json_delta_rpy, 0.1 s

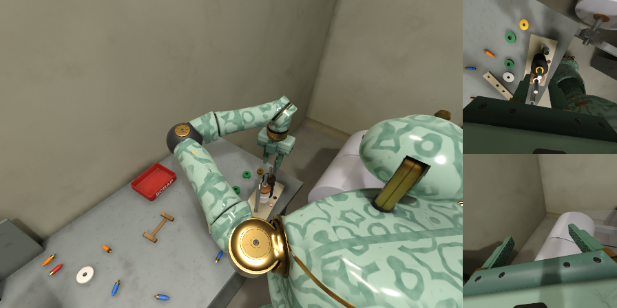R 520 -342 1007, 92 -20 -34, -21 -98 2, 110. L 448 103 997, -1 0 -100, -60 -80 1, 37. Base. Camera -115 312 1594, 72 -8 -69, -11 -99 1

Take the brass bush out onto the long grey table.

{"left": {"position": {"x": -0.5, "y": -0.4, "z": -11.5}, "rotation": {"roll": 0.1, "pitch": -0.4, "yaw": -0.5}}}
